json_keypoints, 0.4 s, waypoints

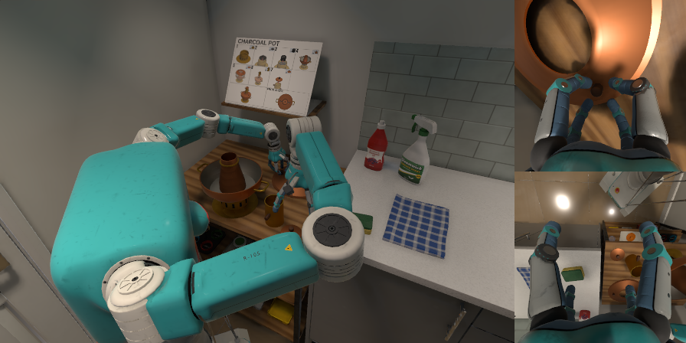R 418 -32 343, 0 0 -100, 0 100 0, 126, tips 0 -73 123, 72 0 123, 0 72 123, -72 0 123. L 558 516 55, 19 -1 -98, -54 -83 -10, 36, tips 0 25 123, 25 0 123, 0 -25 123, -24 0 123. Base. Camera 162 -586 882, 20 79 -58, 96 -29 -6
{"right": {"points": [418.3, -31.8, 463.1, 418.1, -104.8, 343.1, 417.9, 41.3, 343.1], "thumb": [0.0, -72.6, 123.2], "index": [72.4, 0.0, 123.3], "middle": [0.0, 72.4, 123.3], "ring": [-72.4, 0.0, 123.3]}, "left": {"points": [534.3, 517.3, 172.8, 542.4, 492.2, 52.4, 572.8, 538.9, 57.7], "thumb": [0.0, 24.8, 122.9], "index": [24.8, 0.0, 122.9], "middle": [0.0, -24.6, 123.2], "ring": [-24.4, 0.0, 123.0]}, "base": [0.0, 0.0, 0.000]}

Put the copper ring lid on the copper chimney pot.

{"right": {"points": [417.8, -31.9, 463.8, 417.7, -105.0, 343.8, 417.6, 41.1, 343.8], "thumb": [0.0, -72.5, 123.2], "middle": [0.0, 72.3, 123.3]}, "left": {"points": [542.3, 522.6, 153.6, 550.7, 497.7, 33.2, 581.2, 544.8, 38.8], "thumb": [0.0, 24.9, 122.9], "index": [25.1, 0.0, 123.4], "middle": [0.0, -24.9, 123.3], "ring": [-24.7, 0.0, 123.1]}}
